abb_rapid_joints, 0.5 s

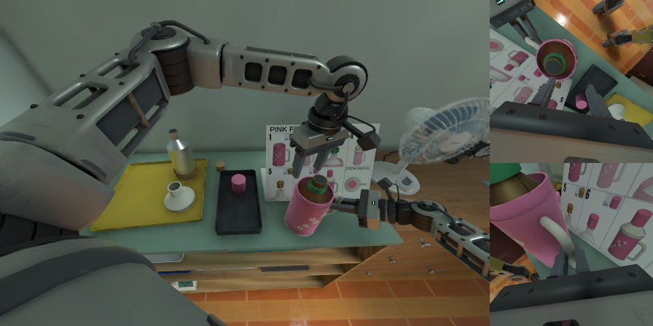R joints 55 35 -76 64 -45 52 -92, 520 -76 100, 7 88 -47, 100 -8 0, 14. L joints 103 19 -99 91 -77 85 122, 444 37 276, -1 0 -100, -78 62 1, 58. Torso joints 489. Base. Head 28 43. Camera 113 39 568, 65 34 -68, 47 -88 0
T_ROB_R: MoveAbsJ [54.7,34.7,-76.3,63.8,-44.5,51.8,-92.3], vmax, fine, tool0;
T_ROB_R: g_MoveTo 13.6;
T_ROB_L: MoveAbsJ [103.0,19.1,-99.0,90.9,-77.4,85.4,121.9], vmax, fine, tool0;
T_ROB_L: g_MoveTo 58.4;
Set_torso [489.1];
Set_base [0.0,0.0,0.0];
Set_head [28.1,42.9];

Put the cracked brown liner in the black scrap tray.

T_ROB_R: MoveAbsJ [54.7,34.7,-76.4,63.6,-44.8,51.7,-92.3], vmax, fine, tool0;
T_ROB_R: g_MoveTo 0.0;
T_ROB_L: MoveAbsJ [100.0,10.4,-98.9,79.9,-79.0,84.7,111.0], vmax, fine, tool0;
Set_base [-0.1,0.0,0.0];
Set_head [28.0,42.9];
